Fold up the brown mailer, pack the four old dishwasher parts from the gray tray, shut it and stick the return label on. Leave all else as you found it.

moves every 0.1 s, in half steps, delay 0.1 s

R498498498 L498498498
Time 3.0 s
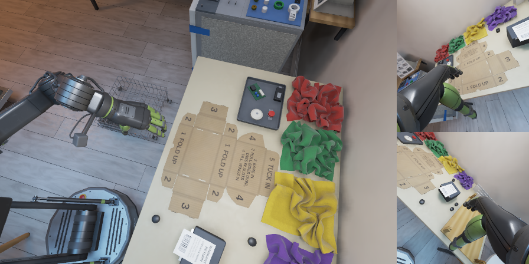C568 R432635206500600500600500499096t515488623i521606624m504606625r487607622l472604602e384574133 L454647308499600501400499502096t515512623i521394624m504394625r487393622l472396602e381642345

B500502498
B502508494
B504517489
B506525483
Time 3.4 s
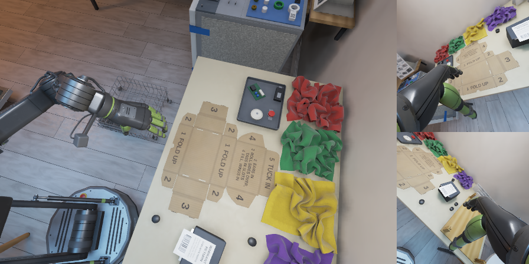C568 R432635206500600500600500498096t515488623i521606624m504606625r487607622l472604602e384574134 L456647308500600501400500503096t515512623i521394624m504394625r487393622l472396602e382642346

B508532478
B510539473
L498498502 B511546469
B513551465
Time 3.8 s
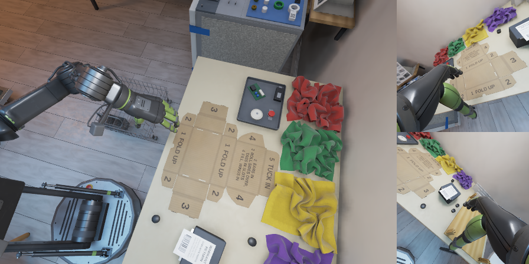C568 R434635214500600500600500491096t515488623i521606624m504606625r487607622l472604602e382574144 L466647314499600501400499510096t515512623i521394624m504394625r487393622l472396602e393642356

B514555462
B515558459
B516560458
B516561457
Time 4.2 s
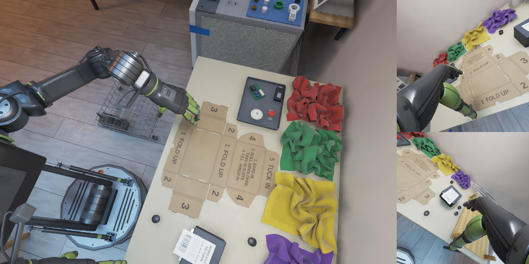C568 R440635227500600500598500478096t515488623i521606624m504606625r487607622l472604602e379574166 L485647323500600501403499523096t515512623i521394624m504394625r487393622l472396602e421642374

B516561457
B515560458
B515558460
B514554462
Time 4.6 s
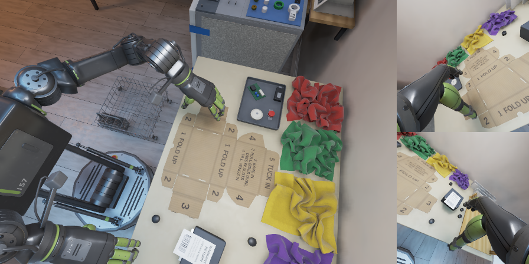C568 R447635238500600500594500467096t515488623i521606624m504606625r487607622l472604602e378574181 L501647327499600501406499534096t515512623i521394624m504394625r487393622l472396602e440642384

B513549465
B511544469
B509538474
B507531479
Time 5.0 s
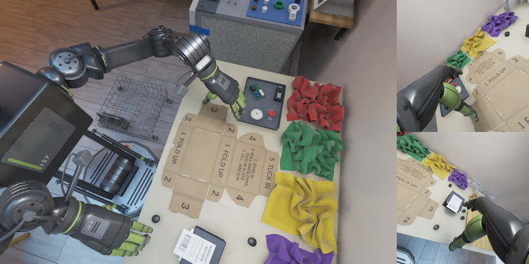C568 R454635246500600500591500458096t515488623i521606624m504606625r487607622l472604602e379574198 L517647330500600501410499543096t515512623i521394624m504394625r487393622l472396602e463642393

B506524484
B504516489
B502508494
hold
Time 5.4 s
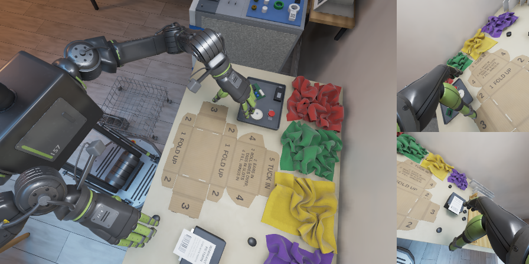C568 R457635250500600499589500454096t515488623i521606624m504606625r487607622l472604602e381574206 L524647331500600501412499547096t515512623i521394624m504394625r487393622l472396602e475642396

hold
hold
hold
hold
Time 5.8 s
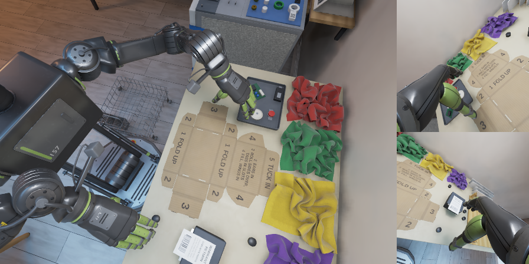C568 R456635249500600500589500453096t515488623i521606624m504606625r487607622l472604602e381574206 L523647330500600501412499547096t515512623i521394624m504394625r487393622l472396602e475642397

hold
hold
hold
R496496498 L496494498
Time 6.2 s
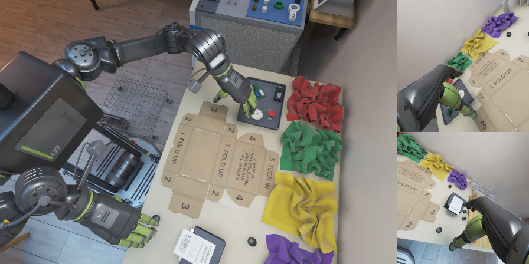C568 R457635250500600500589500454096t515488623i521606624m504606625r487607622l472604602e381574207 L524647330500600501412499547096t515512623i521394624m504394625r487393622l472396602e475642397

R498486500e502488500 L498486500e500488500
R498472500e502472500 L498472500e500474500
R498458500e500460500 L498456500e500460500
R496448500e498456500 L496446498e504454496
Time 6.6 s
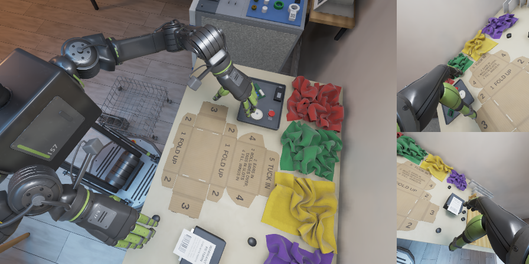C568 R457631250500600500589500453096t515488623i521606624m504606625r487607622l472604602e381571207 L524643330500600501412499547096t515512623i521394624m504394625r487393622l472396602e475639397

R496444500e498456500 L496444500e504454496
R496454498e500458500 L496452500e502458498
R498458498e502460500 L498458500e500460500
R498460498e502460500 L498460498e500460500
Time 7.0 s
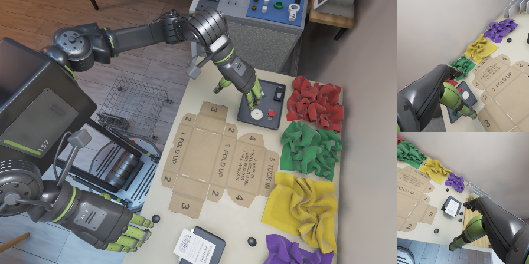C568 R457620250500600500589500454096t515488623i521606624m504606625r487607622l472604602e381561207 L524632330500600501412499547096t515512623i521394624m504394625r487393622l472396602e476629396

R496458500e502458500 L496458500e500458500
R496464500e502460500 L496462500e498460502
R496478500e504470498 L496476500e496472504
hold
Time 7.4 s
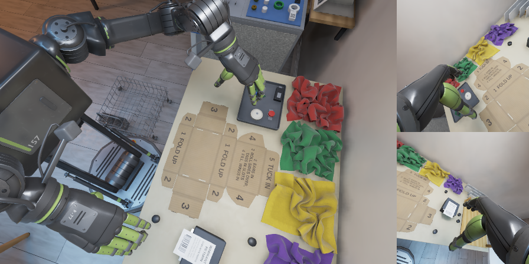C568 R457612250500600500589500453096t515488623i521606624m504606625r487607622l472604602e381552207 L524624330500600501412499547096t515512623i521394624m504394625r487393622l472396602e476621397

hold
hold
hold
hold
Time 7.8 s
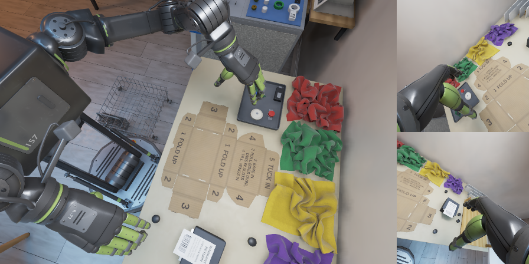C568 R457612250500600500589500454096t515488623i521606624m504606625r487607622l472604602e381551207 L524624330500600501412499547096t515512623i521394624m504394625r487393622l472396602e475619397

L498498498
L498504498
L498514498500500502500e498514498
L500526498498502504500e496526494
L500538498498502504500e492536495
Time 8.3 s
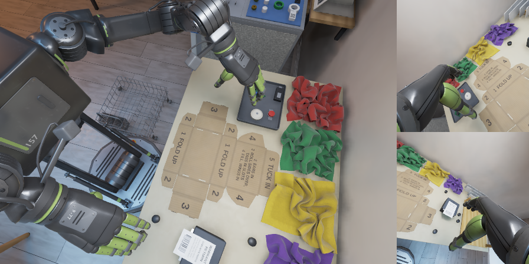C568 R457612250500600500589500453096t515488623i521606624m504606625r487607622l472604602e381551207 L524626330499600501412499547096t515512623i521394624m504394625r487393622l472396602e475620397

L500548500498500504500e488542495
L500558502496500506500e482550497
L500568506495500508500e478554497
L497578514497498508500e470558502
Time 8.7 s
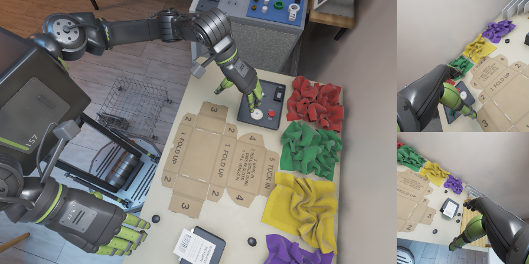C568 R457612250500600500589500453096t515488623i521606624m504606625r487607622l472604602e381551207 L525637330495600498412497548096t515512623i521394624m504394625r487393622l472396602e472629396

L495580522497496508500e464560506
L490582527497494508500e459558507
L488584533499492508500e455556509
L486580537499492508500e453550509
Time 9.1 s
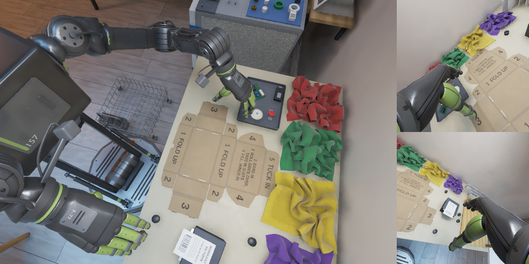C568 R457612250500600500589500454096t515488623i521606624m504606625r487607622l472604602e381551207 L524655335489599496411492546096t515512623i521394624m504394625r487393622l472396602e464642398

L483574541501490508500e453544509
L483566541504492506500e455536511
L484556537504492506500e461526509
L486542531502494504500e467520508
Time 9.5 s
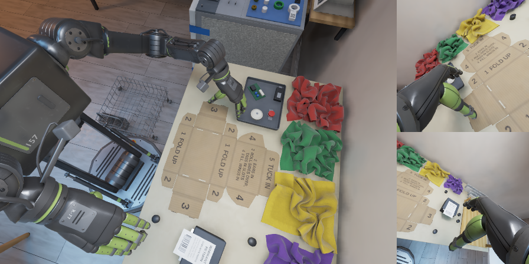C568 R457612250500600500589500454096t515488623i521606624m504606625r487607622l472604602e381551207 L520672344483598495409486540096t515512623i521394624m504394625r487393622l472396602e454652400

L486528523502496502500e476514506
L491516513
L496504504502498500500
hold
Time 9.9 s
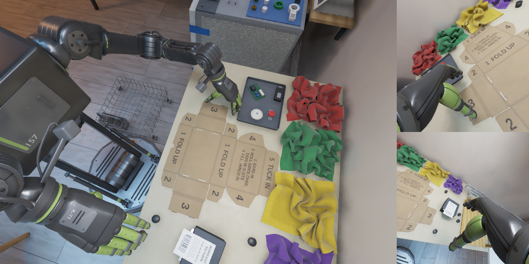C568 R457612250500600500589500453096t515488623i521606624m504606625r487607622l472604602e381551207 L518679349481598496408484536096t515512623i521394624m504394625r487393622l472396602e448655402

hold
hold
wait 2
L496494500
hold
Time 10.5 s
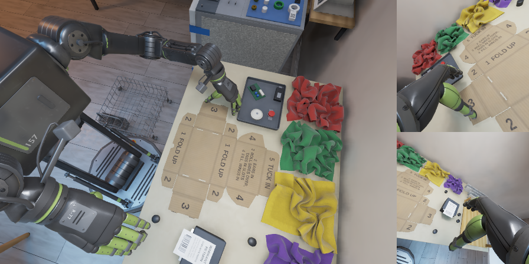C568 R457612250500600500589500453096t515488623i521606624m504606625r487607622l472604602e381551207 L518679349481598496408483536096t515512623i521394624m504394625r487393622l472396602e448655402

L496494500
hold
hold
hold
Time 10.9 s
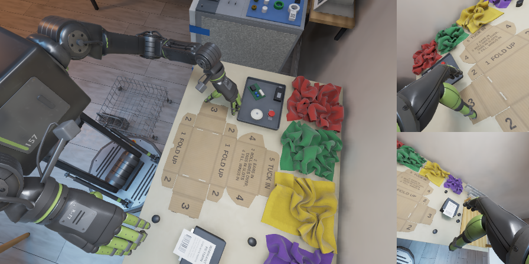C568 R457612250500600500589500454096t515488623i521606624m504606625r487607622l472604602e381551207 L518679349481598496408483536096t515512623i521394624m504394625r487393622l472396602e448655402

hold
R500500500500498500500
R508504503500496500500e514510497
R518508505500494500500e524520496
R526512508500490500500e532526494
R531516512500488500500e541534493
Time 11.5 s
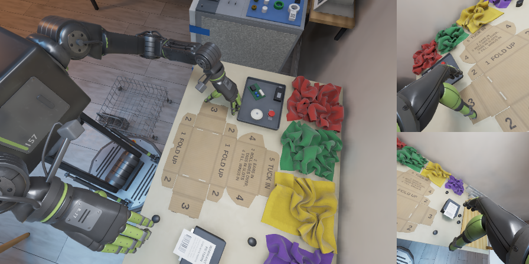C568 R459613250500600499590500456096t515488623i521606624m504606625r487607622l472604602e384553206 L518679349481598496408484536096t515512623i521394624m504394625r487393622l472396602e449655402

R535522514500486500500e547544491
R541528515500486502500e553554491
R545532517502484500500e555564494
R547538519504484500500e553572493
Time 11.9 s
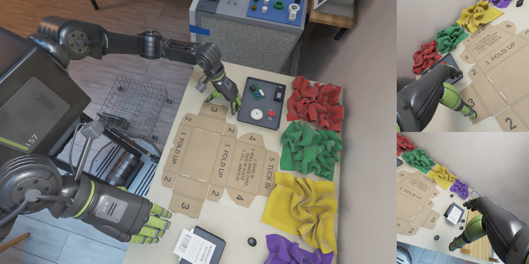C568 R467618254499600499594501465096t515488623i521606624m504606625r487607622l472604602e394562204 L518679349481598496408483536096t515512623i521394624m504394625r487393622l472396602e448655402

R549546517504486500500e554584496
R549550515504488500500e552590499
R545556513506490500500e544596501
R541560511508492503500e538600504
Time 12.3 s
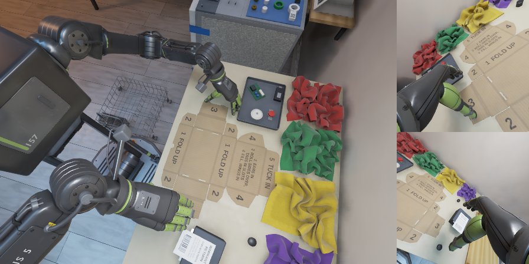C568 R479627258498600502597503476096t515488623i521606624m504606625r487607622l472604602e406579204 L518679349481598496408483536096t515512623i521394624m504394625r487393622l472396602e448655402

R536564506508494505500e530598508
R530568504508496505500e525598512
R524572502506496504500e515598513
R518570497506498504500e511588517
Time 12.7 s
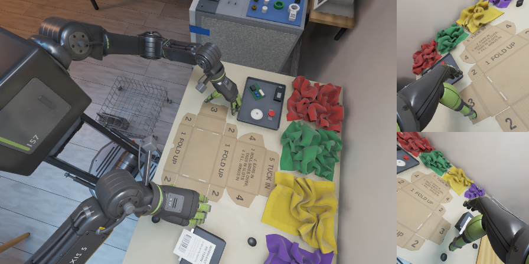C568 R488642260494600507598507481096t515488623i521606624m504606625r487607622l472604602e413601206 L518679349481598496408483536096t515512623i521394624m504394625r487393622l472396602e449655402

R512572497506502506500e505584518
R506564496506502506500e501574518
R502554496504502506500e499560518
R500548496504502504500e497552516
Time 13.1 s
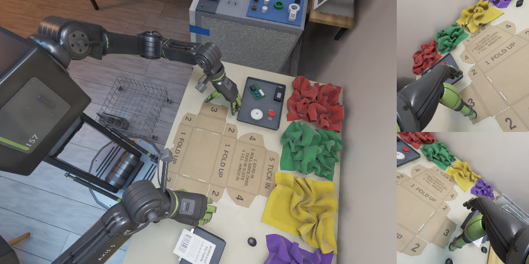C568 R491656259489599512597513481096t515488623i521606624m504606625r487607622l472604602e414618209 L518679349481598496408483536096t515512623i521394624m504394625r487393622l472396602e448655402

R498536498502502504500e497536512
R496524498e499524510
hold
R496500498502500500500
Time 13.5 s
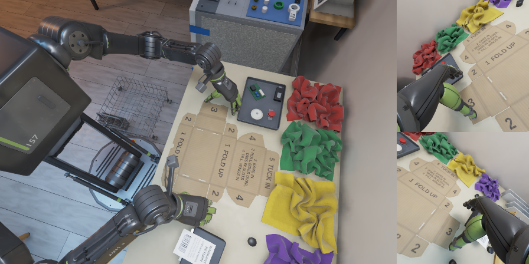C568 R492665259486598513597516480096t515488623i521606624m504606625r487607622l472604602e413627212 L518679349481598496408483536096t515512623i521394624m504394625r487393622l472396602e448655402

hold
R498498500500500500500
R498498500
R498506500t500510501i500490501m500490500r500490500l500493504 L498504500t500490501i500510501m500510500r500511500l500507504
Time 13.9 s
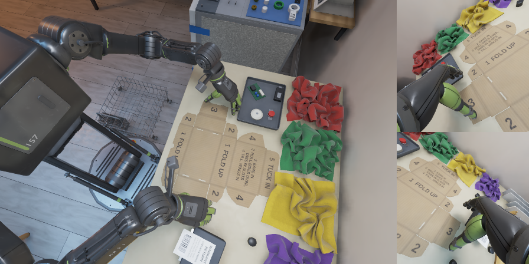C568 R492665259486598514597517481096t515488623i521606624m504606625r487607622l472604602e413627212 L518679349481598496408483536096t515512623i521394624m504394625r487393622l472396602e448655402

R498522500t500510503i500495502m500497501r500494500l500496502 L498518502t500490503i500505502m500503501r500506500l500504502
R498544502t500505501i500497500m500497500 L498532504t500495501i500503500m500503500
R500560502t500504501i500498500m500499500r500497500l500498501 L498544504t500495501i500502500m500501500r500503500l500502501
R500570502t501520502i500489502m500493500 L500552506t501478501i500512501m500507499
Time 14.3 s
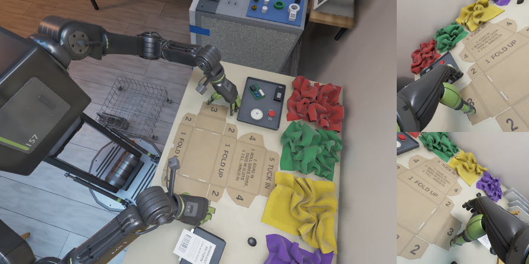C568 R492670259486598514597517480090t515496625i521600626m504602626r487600622l472598606e412630213 L518683350481598496408483536090t515504625i521400626m504399626r487400622l472402606e447656402

R502570502t501537499i500484501m500489500 L500554506t501462499i500517501m500511500
R500570502t502541495i499483500m500489500 L500542504t500508498i500493498m500502500
R500572502498500498500t499481497i500515497m500502500e495526514 L498518502t499518498i500490498m500499500
R500560502t499467499i501519496 L498506500t499516498i500497498m500503500r500506500l500505502
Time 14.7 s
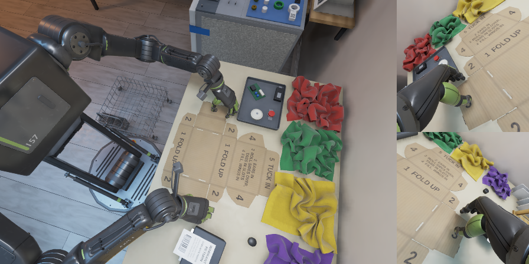C568 R493686260485598514597517481038t516531625i520577629m504590626r488597622l472597606e411637216 L518694351481598496408483536055t516480627i521413628m504407626r488403622l472403606e443659401

R498536500t499488499i501499496m500487499r500482500l500484503 L498508500t500508498i500499499m500499500r500501500l500499500
R498520500t500496498i500498497m500495499r500493500l500495502 L498514500i500498499r500498500l500498499
R498516498t500492499i500508498m500505499r500505500l500504498 L496516498r500497500
R496512500l500510497 L496512498
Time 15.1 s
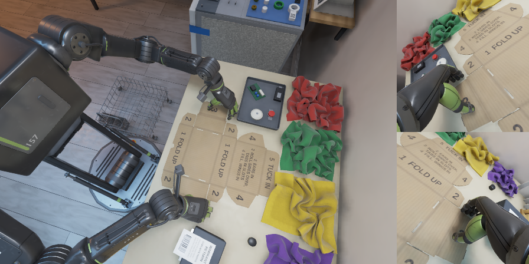C568 R493696260486598513597516480059t515510625i521583626m504585625r488586622l472587609e410641218 L518697351481598496408483536080t515501625i521405626m504405626r488405622l472405607e442660401

Ri500507500m500513501 L498506500
R496510498m500512501r500506499
Rm500512501r500506499 L500502498500500502500
Rm500513501 Lm500499500
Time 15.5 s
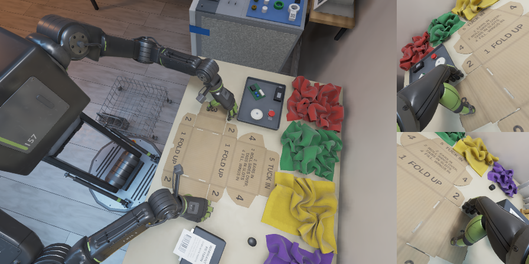C568 R493696260488598513597515480079t515498624i521596625m504589624r488595622l472597606e410641218 L518698351482598496408484536083t515502624i521404625m504405625r488404622l473405607e442660401

R498510498502498504500m500515501r500501500
Rm500516501r500498500 L498502500
Rm500517501
R488510499m500518500 L490502501m499498501
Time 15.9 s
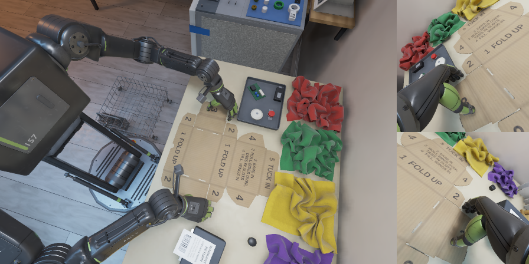C568 R493696260488598512597515481080t515498624i521596625m504590624r488598621l472597606e410641218 L518698351481598496408484536082t515502624i521404625m504405625r488404622l472405607e442660401

R474510502m500519500 L476502504
R456510505m500517500 L455502507
R437510510 L437504512
R427510513 L429504513m500504501
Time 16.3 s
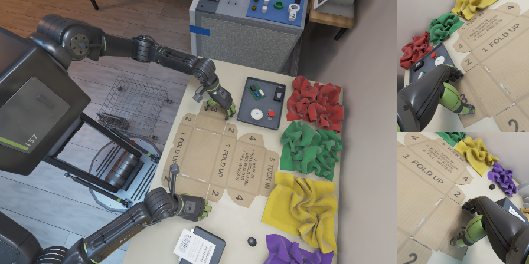C568 R489696261488599512597514481088t515498624i521596625m504605624r488597621l472597606e407642215 L514698352482598496408485536085t515502624i521404625m504400625r488404622l472405607e438660403

R423508515i500499500m500495502 L425504515
R423506515m500491503e467508478 L423504515500500504500m500506501
R425504515m500487503e469504478 L425504515
R431504513m500484503r500499501 L433504514m501506500
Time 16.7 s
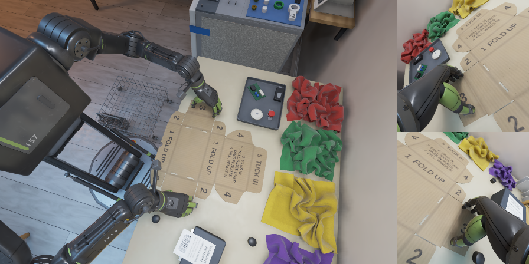C568 R475696264489599512597513481092t515498624i521596625m504614624r488597621l472597606e400645210 L500698355483598496408485536084t515502624i521404625m503401625r488404622l472405607e426660410

R443504510m500483502 L445504510m501506500
R462504505m500483501 L464504506
R480504501m500486500 L482504503
R492504499m500490500
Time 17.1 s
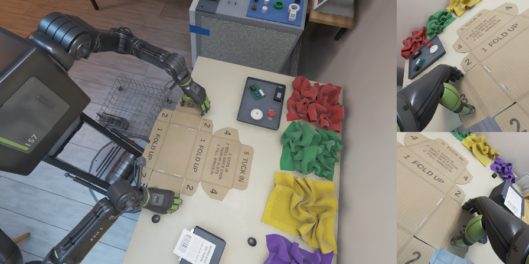C568 R464696266488598513597514481084t515498624i521596625m504598626r488596622l472597606e394646207 L489698358483598496408485536082t515502624i521404625m504405625r488404622l472405607e416659413

Rm499495500
Rm499498500 Lm499502501
R498488498t500490499i500507500m499510501r500510499l500507496 L496492500t500510499i500490499m499491501r500492500l500493496
R504466496i500508500m500514501r500511499l500508496 L498470500m499489501
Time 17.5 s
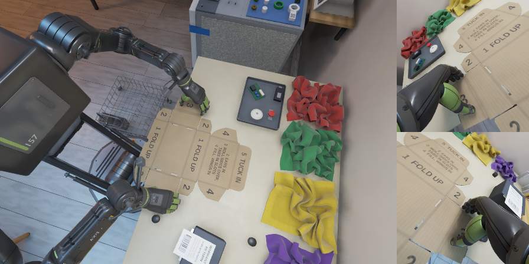C568 R464696266487598513597515481080t515498624i521596625m504590625r488596622l472597606e394646207 L489698358482598496408485536082t515502624i521404625m505406625r488404622l472405607e415659413

R493452510500486494500i500507499m500514500 L512458503498514498500m499488500r500492500l500493496e521488509
R466456536503462486500i500503499r500502500 L529464512495536492500m500495500l499494497
R438472556503444480500m500503499 L537476518491548489500m500499499
R426488565504436476500e460498475 L539482523489552487500r500499500
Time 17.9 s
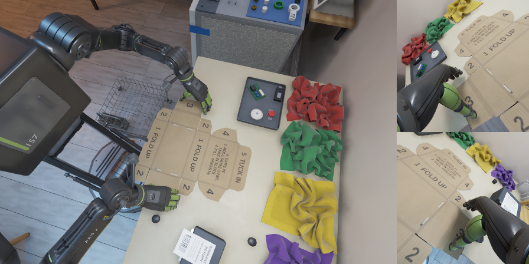C568 R461688269489599512599511494096t515488623i521605625m504606626r488607621l472605602e394643205 L492692359483599496413487547096t515512623i521394624m503393626r487394622l473399604e419656416

R422500565504434474500e459500479 L539488523487552485500
R424504565504434474500e463502484 L541492523489552485500
R424506565504434476500e473502488 L541492523489552485500
R424504565504434476500e481500491 L541492523489554485500
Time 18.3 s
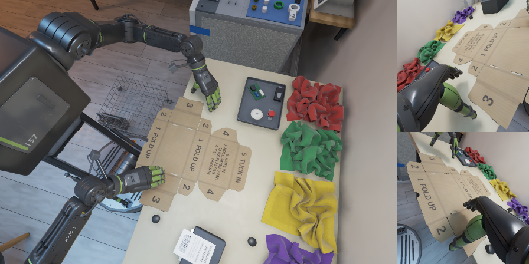C568 R446688284503599511591493541096t515488623i521606624m504607625r488607621l472605602e385644200 L501690364490599493437500578096t515512623i521394624m504394625r487393622l472396602e426650419

R430504558503442478500e488498493 L539492521489554485500
R443502544503452482500 L541490523491554485500
R464502528503468488500 L537492520491548487500
R485500513 L529494516493538489500
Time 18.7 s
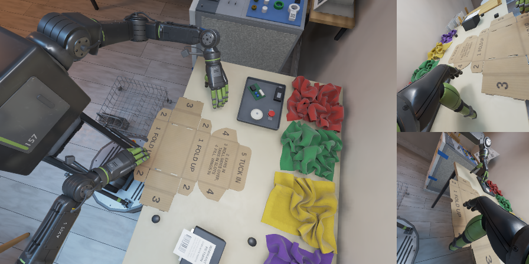C568 R432688296513598516562479575096t515488623i521606624m504607625r488607621l472605602e383643199 L511688368496599487473512596096t515512623i521394624m504394625r487393622l472396602e438647417

R496500502 L517496509497524492500
L506496504498510496500
hold
hold
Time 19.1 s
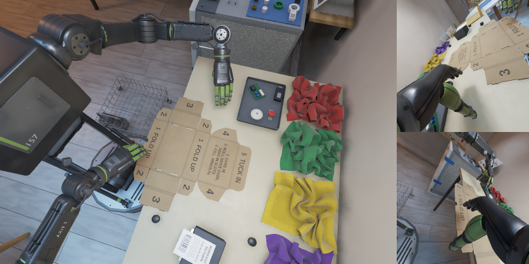C568 R430689298514597518558477579096t515488623i521606624m504607625r488607621l472605602e383643199 L515688371498599483493517598096t515512623i521394624m504394625r487393622l472396602e445646413

hold
hold
hold
R496496500 L498500498
hold
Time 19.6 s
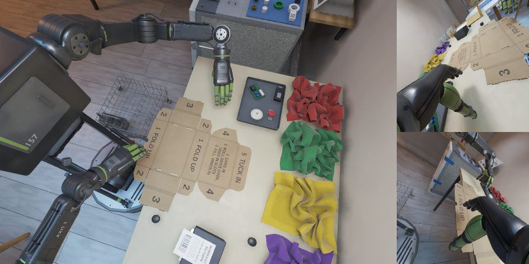C568 R430689298514597518558477578096t515488623i521606624m504607625r488607621l472605602e383643199 L515688371498599483493517598096t515512623i521394624m504394625r487393622l472396602e445646413

hold
hold
L498498500t518509496i502491496m500486496r498483493l497494496
Lt517518492i502493497m501482495r497483493l495495497
Lt516518490i503493497m501483494r497484492l495496497
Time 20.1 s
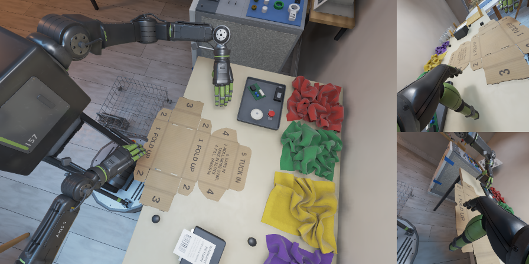C568 R430689298514597518558477578096t515488623i521606624m504607625r488607621l472605602e383643199 L515688371498599483493517598096t525517621i522391623m504385623r486383618l470393601e445646413

Lt515512491i502493497m501483492r498485490l496496497
Lt517507491i501493496m500484491r498485489l498495496
Lt519503493i501493496m500488493r498486488
Lt516501493i501493495m500492495r499490490l499495496
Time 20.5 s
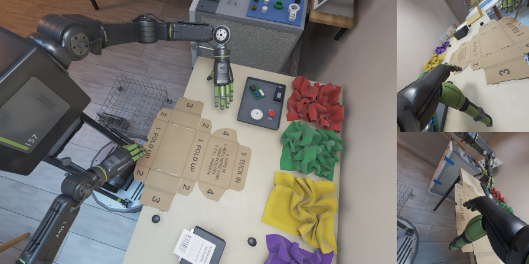C568 R430689298514597518558477578096t515488623i521606624m504607625r488607621l472605602e383643199 L515688371498599483493517598096t547531611i524383619m505363613r483362605l466389598e445646413

Lt513502494i501490494m500494497l498495496
Lt513503491i501490493m500495497l498495496
Lt513502491i501491493m500495497r500500499l498496496
Lt515501489i500494495m500495497l499496495
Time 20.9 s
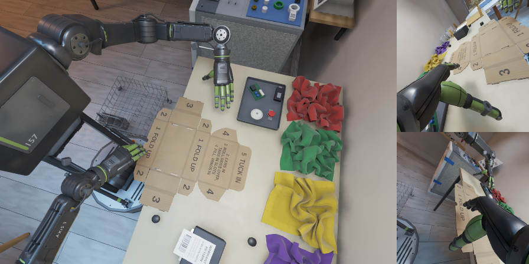C568 R430689298514597518558477578096t515488623i521606624m504607625r488607621l472605602e383643199 L515688371498599483493517598096t567528604i525372612m504355608r482355597l464384594e445646413

Lt515499490m500496497l499496495
Lt515497489i500494495m500495496l499496495
Lt514498486i501494494
L496496500t513500485i501494495m500498498l498496495
